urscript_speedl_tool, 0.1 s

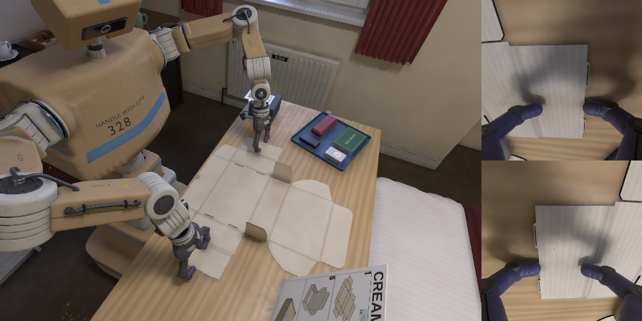R -60 734 303, 24 97 2, 38 -11 92, 49, tips 0 -34 129, 0 31 131. L 137 733 752, 14 97 -19, 43 11 90, 49, tips 0 34 130, 0 -31 130. Base. Camera 736, 5 73 68, 100 -7 0

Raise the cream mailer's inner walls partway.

speedl(in_tool([-0.014, 0.007, -0.021, 0.00, 0.00, 0.00]), a=5) # right
rq_move(161) # right
set_thumb([0.000, 0.000, 0.000]) # right
set_index([0.000, 0.000, 0.000]) # right
speedl(in_tool([-0.010, -0.005, -0.024, 0.00, 0.00, 0.00]), a=5) # left
rq_move(161) # left
set_thumb([0.000, -0.016, 0.000]) # left
set_index([0.000, 0.000, 0.000]) # left
set_base([0.000, 0.000, 0.00])
